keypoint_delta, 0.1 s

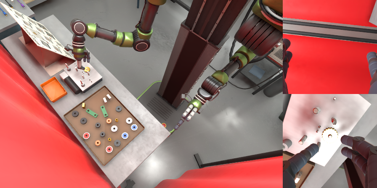R -278 894 615, 2 100 1, 19 -1 98, 38, tips 0 -28 145, 12 27 147, -12 27 147. L 240 786 235, -66 -7 -74, -5 100 -5, 126, tips 0 75 145, 12 -74 147, -12 -74 147. Base. Camera 1857, 6 90 43, 100 -7 0

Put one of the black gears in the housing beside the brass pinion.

R501489495499501496501501505t500498500i500502500m500502500 L500500500500501500500501500i500500500m500500500 B500500500
